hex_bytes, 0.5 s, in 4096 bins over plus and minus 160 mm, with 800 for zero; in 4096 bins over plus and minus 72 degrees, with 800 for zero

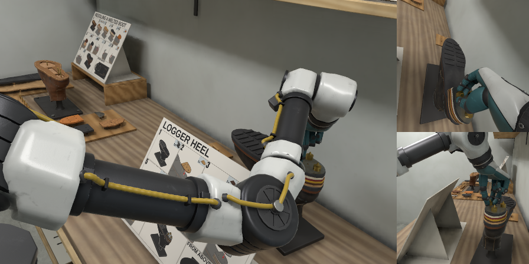R 253 420 741, 1 100 -1, 3 0 100, 10, tips 15 35 124, 24 61 125, 6 59 125, -10 40 61, -21 40 56. Base. Camera 658, 2 44 90, 100 -4 0

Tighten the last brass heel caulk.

8037F8804801802DBAFFF7F77FB80E8008008008008008008018067DD7F88107E3800800800
